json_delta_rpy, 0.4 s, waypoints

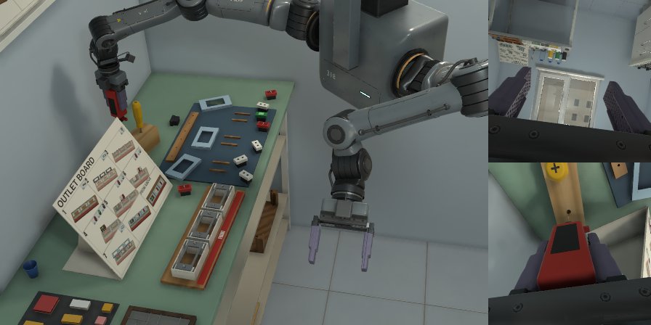R 495 -669 243, 1 0 -100, -40 92 0, 46. L 511 431 420, 66 56 -50, -64 77 0, 94. Base. Camera 1136 1103 1403, -42 -66 -62, -81 58 -7

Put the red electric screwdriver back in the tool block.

{"right": {"position": {"x": -0.8, "y": -2.1, "z": -13.4}, "rotation": {"roll": -0.4, "pitch": 0.2, "yaw": -0.5}, "grip": 0.39}, "left": {"position": {"x": 0.2, "y": -0.2, "z": 0.0}}, "base": {"forward": 0.0, "left": 0.2, "turn_left": 0.0}}
